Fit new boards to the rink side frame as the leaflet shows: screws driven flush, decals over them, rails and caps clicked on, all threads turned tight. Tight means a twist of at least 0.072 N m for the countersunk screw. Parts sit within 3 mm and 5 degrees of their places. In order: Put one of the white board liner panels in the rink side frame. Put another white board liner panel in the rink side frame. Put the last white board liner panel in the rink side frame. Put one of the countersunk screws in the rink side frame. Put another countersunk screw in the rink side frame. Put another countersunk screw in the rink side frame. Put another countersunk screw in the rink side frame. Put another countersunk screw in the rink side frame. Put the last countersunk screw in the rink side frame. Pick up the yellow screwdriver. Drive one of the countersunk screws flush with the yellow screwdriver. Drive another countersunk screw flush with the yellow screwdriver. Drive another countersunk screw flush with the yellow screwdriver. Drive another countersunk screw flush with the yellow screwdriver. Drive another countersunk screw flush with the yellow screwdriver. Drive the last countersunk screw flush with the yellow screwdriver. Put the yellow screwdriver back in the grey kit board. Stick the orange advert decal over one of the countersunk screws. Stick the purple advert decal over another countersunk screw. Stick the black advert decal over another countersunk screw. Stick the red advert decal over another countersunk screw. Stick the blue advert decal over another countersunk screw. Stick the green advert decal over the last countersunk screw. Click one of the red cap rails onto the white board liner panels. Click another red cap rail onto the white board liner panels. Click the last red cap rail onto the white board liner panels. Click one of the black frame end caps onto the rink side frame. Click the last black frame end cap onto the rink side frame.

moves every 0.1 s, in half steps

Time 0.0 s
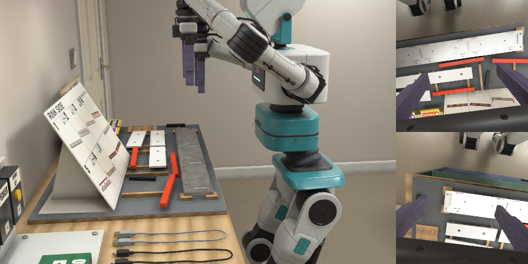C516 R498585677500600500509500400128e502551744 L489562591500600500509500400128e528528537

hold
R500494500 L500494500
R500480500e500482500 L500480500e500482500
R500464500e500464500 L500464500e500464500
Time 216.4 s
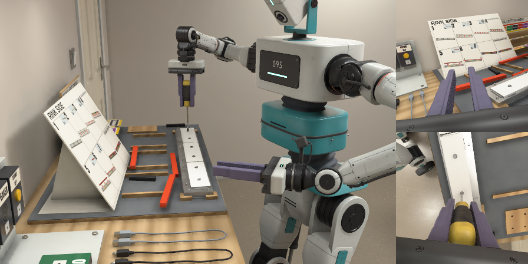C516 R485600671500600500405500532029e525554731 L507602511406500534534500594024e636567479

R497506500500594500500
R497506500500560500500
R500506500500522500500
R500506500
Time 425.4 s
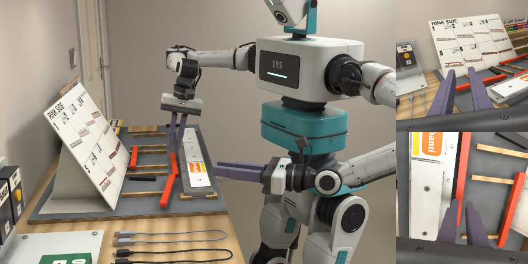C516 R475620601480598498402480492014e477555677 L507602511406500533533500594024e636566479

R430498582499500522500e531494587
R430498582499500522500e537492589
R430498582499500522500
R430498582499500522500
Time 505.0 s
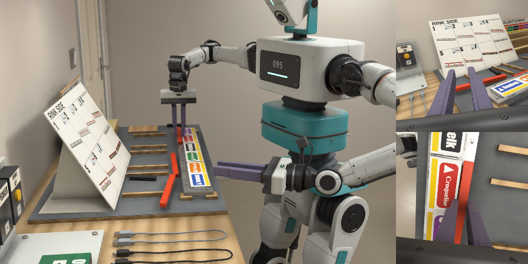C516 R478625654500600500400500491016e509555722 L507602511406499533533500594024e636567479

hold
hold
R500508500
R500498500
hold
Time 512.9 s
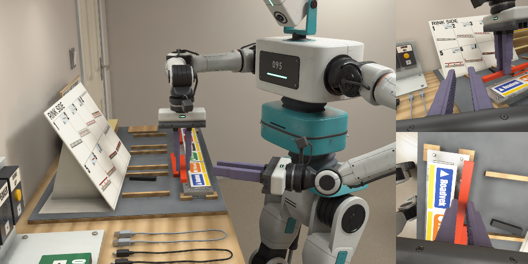C516 R485620553500600499400500493016e481554628 L507602511406500533533500594024e636567479

R509512519503496500500
hold
R502500501
hold
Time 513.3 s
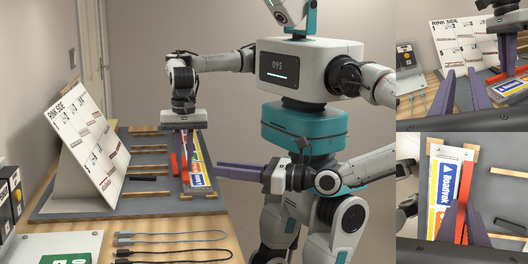C516 R486621554500600500400500491016e480555629 L507602511406500533533500594024e636567479

R500500500
R500510500
R500520500
R500520500
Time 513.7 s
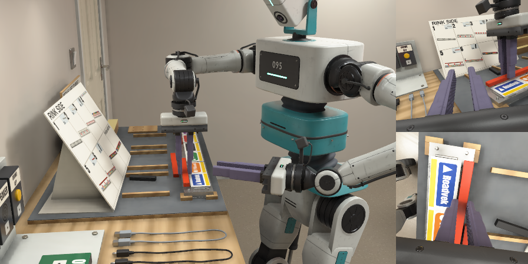C516 R486623555500600500400500491016e480556629 L507602511406500533533500594024e636567479

R500516500
R500510500
hold
hold
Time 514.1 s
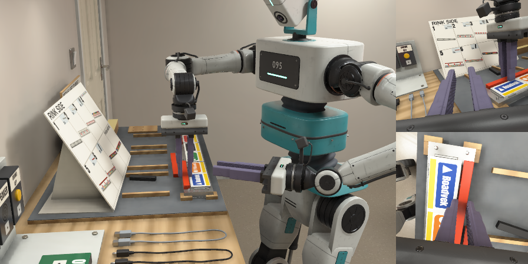C516 R486625554500600500400500491016e480557630 L507602511406500533533500594024e636567479

R500502500500500500500
hold
hold
R500506500
R500510500
R500514500
R500518500
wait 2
R500508500
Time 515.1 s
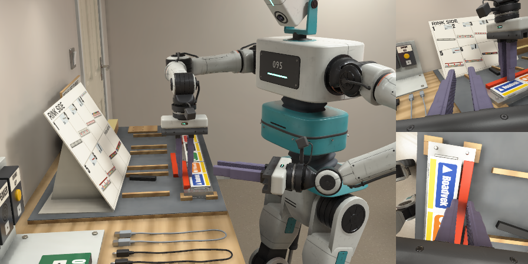C516 R486625554500600500400500491016e480557629 L507602511406500533533500594024e636567479

R500498500
R500496500
hold
hold
R500498500
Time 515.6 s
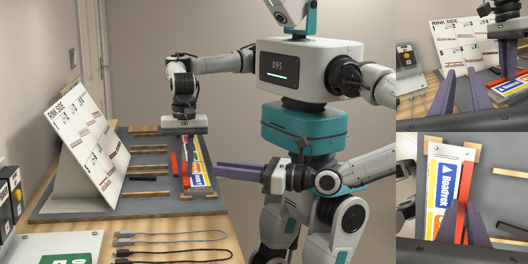C516 R486625554500600499400500491016e480557630 L507602511406500533533500594024e636567479

R500500500
hold
hold
R500500500500500500515
R500500500500500500510
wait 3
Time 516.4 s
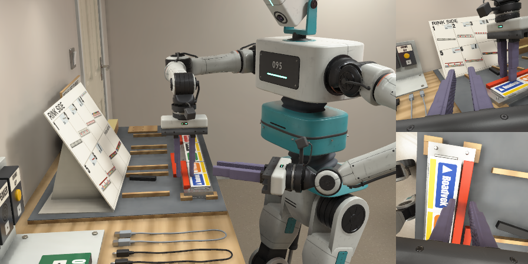C516 R486625554500600499400500491026e480557630 L507602511406500533533500594024e636567479

hold
R499492509
R496472526
R489464552500500500474
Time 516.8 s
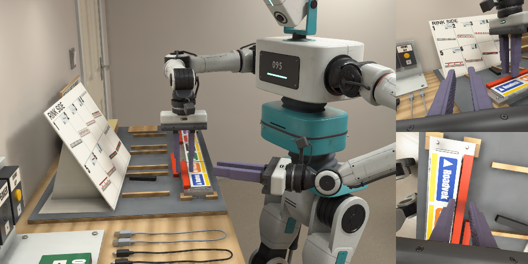C516 R486622557500600499400500491026e479556632 L507602511406500533533500594024e636567479

R485472581
R480480599
R478482605
R479488606501498498500
